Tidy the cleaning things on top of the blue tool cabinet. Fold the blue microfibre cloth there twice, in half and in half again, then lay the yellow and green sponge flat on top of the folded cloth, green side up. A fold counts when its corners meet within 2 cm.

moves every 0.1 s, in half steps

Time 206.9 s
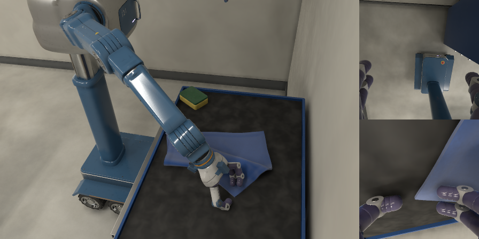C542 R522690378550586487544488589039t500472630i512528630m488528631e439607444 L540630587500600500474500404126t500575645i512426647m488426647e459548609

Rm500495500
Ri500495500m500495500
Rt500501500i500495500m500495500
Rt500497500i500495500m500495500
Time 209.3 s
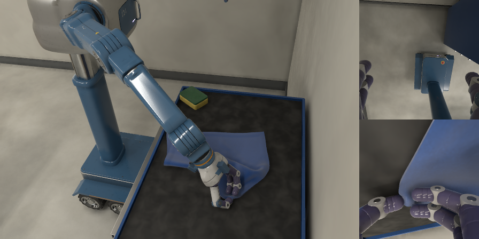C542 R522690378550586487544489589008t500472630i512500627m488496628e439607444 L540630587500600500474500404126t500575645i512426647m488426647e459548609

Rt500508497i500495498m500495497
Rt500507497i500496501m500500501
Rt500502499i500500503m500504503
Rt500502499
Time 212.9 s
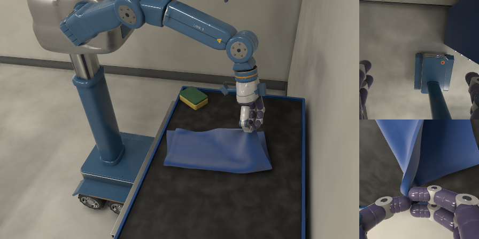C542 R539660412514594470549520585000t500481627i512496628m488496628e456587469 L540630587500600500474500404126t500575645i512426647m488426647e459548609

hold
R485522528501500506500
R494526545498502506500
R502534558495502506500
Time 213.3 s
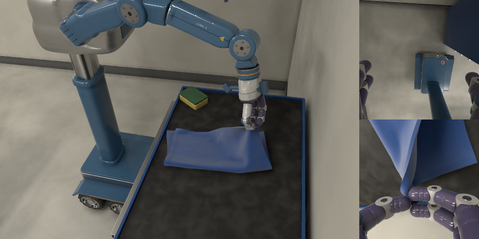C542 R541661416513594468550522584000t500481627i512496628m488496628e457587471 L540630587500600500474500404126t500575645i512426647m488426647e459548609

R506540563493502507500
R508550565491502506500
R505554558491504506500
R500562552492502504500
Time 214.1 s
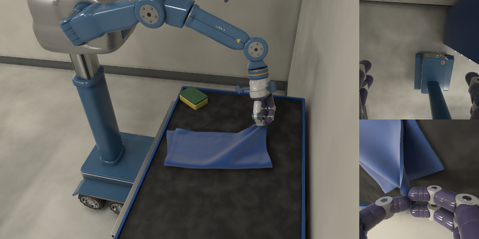C542 R552675431513589456553531579000t500481627i512496628m488496628e467595483 L540630587500600500474500404126t500575645i512426647m488426647e459548609

hold
hold
hold
hold
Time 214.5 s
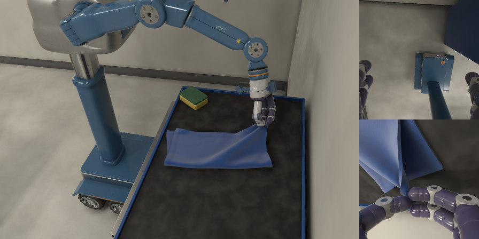C542 R553676432514588456553531579000t500481627i512496628m488496628e467595484 L540630587500600500474500404126t500575645i512426647m488426647e459548609

hold
R467524511
hold
hold
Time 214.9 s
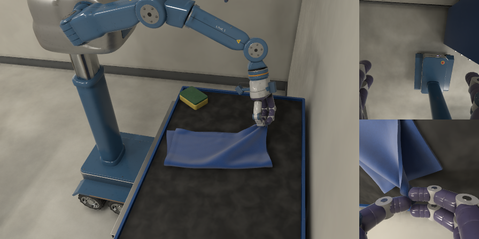C542 R553676432514588456553531579000t500481627i512496628m488496628e467595484 L540630587500600500474500404126t500575645i512426647m488426647e459548609

hold
hold
R477534515496496505500
R485546521490492503500
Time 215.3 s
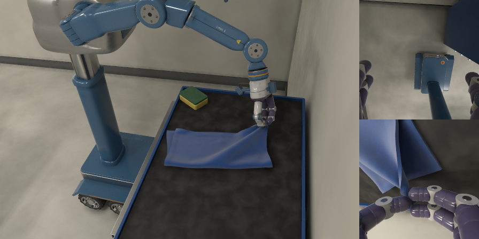C542 R553678432515587454552533579000t500481627i512496628m488496628e467596484 L540630587500600500474500404126t500575645i512426647m488426647e459548609

R490554525488492503500
R494548523488492503500
R493542520488492503500
R487538518490494503500
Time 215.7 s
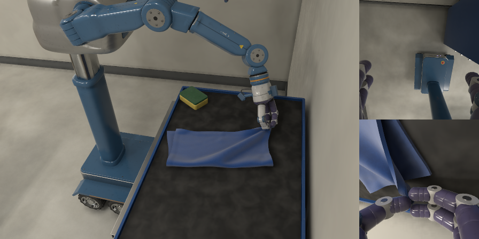C542 R558684435519583447548539579000t500481627i512496628m488496628e470601488 L540630587500600500474500404126t500575645i512426647m488426647e459548609

R481530513495496504500
hold
hold
hold
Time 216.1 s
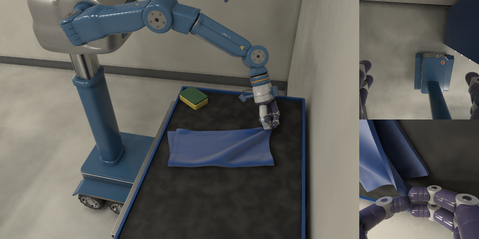C542 R559685436521582446547540579000t500482627i512496628m488496628e471602489 L540630587500600500474500404126t500575645i512426647m488426647e459548609

R467518508
hold
R467520508i500502500m500502500
Rt500500501i500510501m500510502
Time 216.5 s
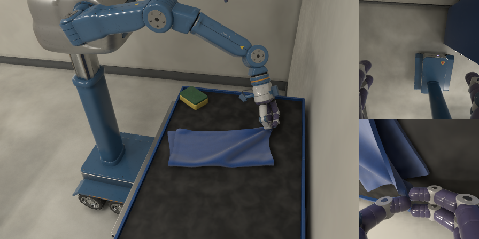C542 R559685436521582446547540579000t500482627i512497628m488497628e471602489 L540630587500600500474500404126t500575645i512426647m488426647e459548609

Rt500499502i500515502m500515502
Ri500519502m500518502
Rm500514501
Rm500509501
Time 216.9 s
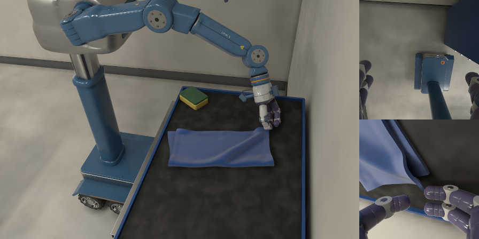C542 R559685436521582446547540579018t500481629i512516630m488515630e471602489 L540630587500600500474500404126t500575645i512426647m488426647e459548609

hold
hold
Ri500501500
hold
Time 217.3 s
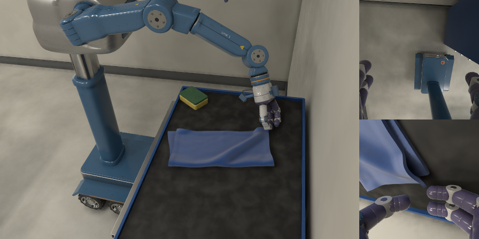C542 R559685436521582446547540579020t500480629i512518631m488518631e471602489 L540630587500600500474500404126t500575645i512426647m488426647e459548609

hold
hold
hold
hold
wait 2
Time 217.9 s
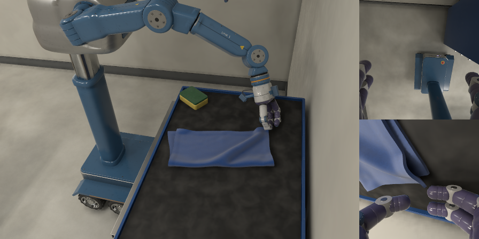C542 R559685436521582446547540579020t500480629i512518631m488518631e471602489 L540630587500600500474500404126t500575645i512426647m488426647e459548609

R468498514t500492501i500508500m500508500
R469476519
R457456518510498510500t500494500
R440454511522498518500
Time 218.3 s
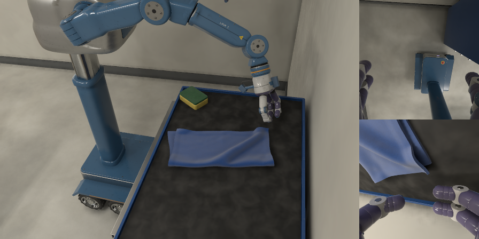C542 R558675438520584449546538580035t500473630i512525631m488525631e469596489 L540630587500600500474500404126t500575645i512426647m488426647e459548609

R426460503529496521500
R411478500534492522500
R398488498532490521500
R386494497529488518500
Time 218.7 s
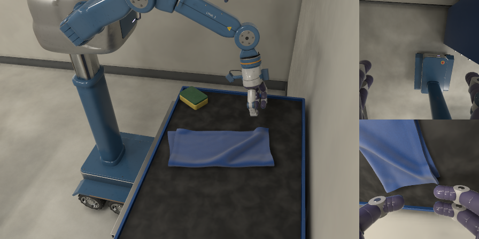C542 R544667437514594468538524589036t500473630i512526631m488526631e461583483 L540630587500600500474500404126t500575645i512426647m488426647e459548609

R377500500526486519500
R376502502523486516500
R380502500519486514500
R386500497518488513500
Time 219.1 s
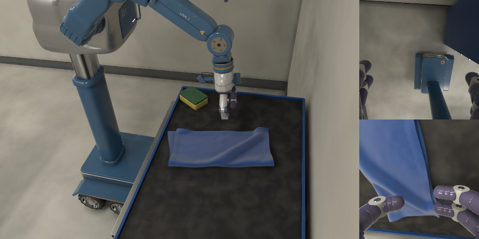C542 R521667438508598484526513596036t500473630i512526631m488526631e447570474 L540630587500600500474500404126t500575645i512426647m488426647e459548609

R385506499518488513500
R385510499516488512500
R392514499513488509500
R400514499511488508500
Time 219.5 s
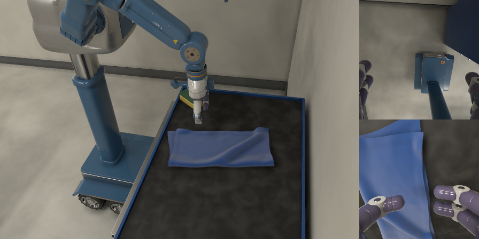C542 R500670440503600496516503599036t500473630i512526631m488526631e430566463 L540630587500600500474500404126t500575645i512426647m488426647e459548609

R411514500510490507500
R427512499505494506500
R454508499
R477502498500500503500
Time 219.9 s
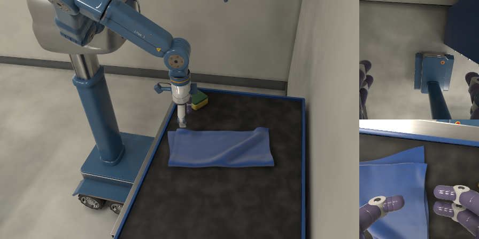C542 R489672440501600500511500599036t500473630i512526631m488526631e418567454 L539630587500600500474500404126t500575645i512426647m488426647e459548609

R488498499500500503500
hold
R490502500
R487520501500500500500
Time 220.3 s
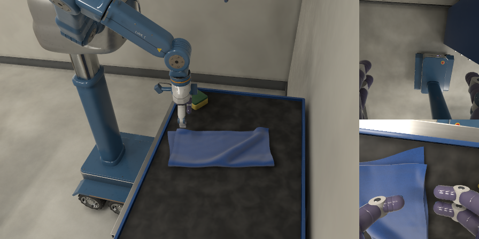C542 R490673440500600500511500599036t500473630i512526631m488526631e418568454 L540630587500600500474500404126t500575645i512426647m488426647e459548609

R483540503500498500500
R483552503499496502500
R486548502
R489540502
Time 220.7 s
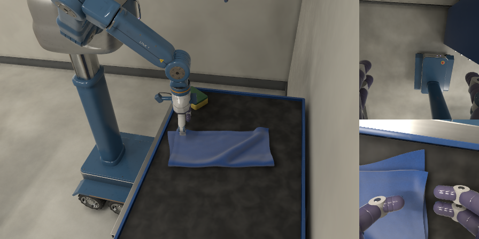C542 R489683441500600500508500600036t500473630i512526631m488526631e421571452 L540630587500600500474500404126t500575645i512426647m488426647e459548609

R490532500500500500500
R488524499
R488520499
R488510499
